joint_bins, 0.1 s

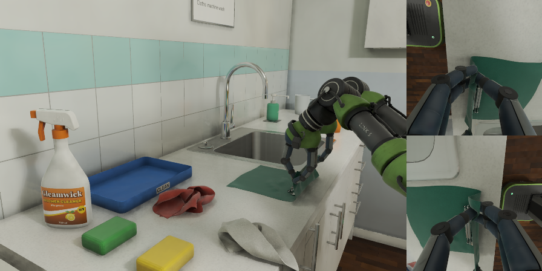R joints 18 2 120 15 -80 162, 512 -331 70, 7 1 -100, -100 -5 -7, 0, tips 0 -4 146, 12 4 147, -12 4 146. L joints -45 21 95 -29 -82 -140, 513 -134 71, 7 -1 -100, 100 -1 7, 0, tips 0 3 145, 12 -4 147, -12 -4 147. Torso joints 680. Base. Camera 285 687 381, 52 -82 -24, -84 -54 1

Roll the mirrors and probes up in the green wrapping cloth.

125 135 121 125 124 130 1 128 128 128 128 128 128 128 128 128 131 134 120 133 127 126 0 128 128 128 128 128 128 128 128 128 128 128 128 128
